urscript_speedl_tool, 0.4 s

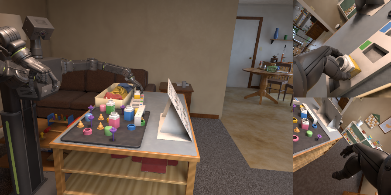R -375 188 730, 0 100 0, 98 0 18, 56, tips 13 5 105, 20 74 105, 5 74 105, -9 34 55, -18 33 50. L -61 441 1681, 0 100 0, -100 0 1, 45, tips 12 -11 105, 20 -68 105, 5 -68 105, -9 -36 47, -18 -36 42. Base. Camera 521, 1 27 96, 100 -4 0

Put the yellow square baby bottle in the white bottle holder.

speedl(in_tool([0.000, 0.000, 0.000, 0.00, 0.00, 0.00]), a=5) # right
rq_move(77) # right
set_thumb([0.000, 0.000, 0.000]) # right
set_index([0.000, 0.000, 0.000]) # right
set_middle([0.000, 0.000, 0.000]) # right
set_ring([0.000, 0.000, 0.000]) # right
set_little([0.000, 0.000, 0.000]) # right
speedl(in_tool([0.000, 0.001, 0.002, 0.00, 0.00, 0.00]), a=5) # left
rq_move(93) # left
set_thumb([-0.004, 0.064, 0.010]) # left
set_index([0.003, -0.039, 0.004]) # left
set_middle([0.001, -0.034, 0.006]) # left
set_ring([0.000, 0.000, 0.000]) # left
set_little([0.000, 0.000, 0.000]) # left
set_base([0.000, 0.000, 0.000])
